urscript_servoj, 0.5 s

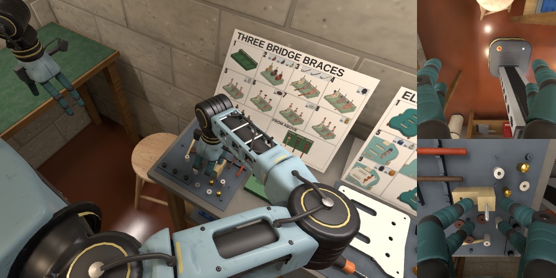R joints 83 48 -98 110 81 -79 -117, 432 -165 905, -1 0 -100, -100 -1 1, 32, tips 19 -24 131, 19 24 131, -19 24 131, -19 -25 131. L joints -7 126 13 140 -62 66 -39, 318 250 1047, 0 0 -100, 0 -100 0, 112, tips 19 66 131, 19 -66 131, -19 -66 131, -19 66 131. Torso joints 730. Base. Camera 93 -344 1553, 51 29 -81, 52 -86 2
servoj([1.4469, 0.8312, -1.7155, 1.9166, 1.4144, -1.3778, -2.0468]) # right
rq_move(182) # right
set_thumb([0.019, -0.024, 0.131]) # right
set_index([0.019, 0.024, 0.131]) # right
set_middle([-0.019, 0.024, 0.131]) # right
set_ring([-0.019, -0.025, 0.131]) # right
servoj([-0.1217, 2.2050, 0.2292, 2.4490, -1.0860, 1.1452, -0.6844]) # left
rq_move(0) # left
set_thumb([0.019, 0.066, 0.131]) # left
set_index([0.019, -0.066, 0.131]) # left
set_middle([-0.019, -0.066, 0.131]) # left
set_ring([-0.019, 0.066, 0.131]) # left
set_torso([0.730])
set_base([0.000, 0.000, 0.0000])

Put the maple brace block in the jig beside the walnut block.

servoj([1.4361, 0.8294, -1.7206, 1.9119, 1.4029, -1.3665, -2.0466]) # right
rq_move(197) # right
set_thumb([0.019, -0.019, 0.131]) # right
set_index([0.019, 0.019, 0.131]) # right
set_middle([-0.019, 0.019, 0.131]) # right
set_ring([-0.019, -0.020, 0.131]) # right
set_base([0.000, 0.000, -0.0001])
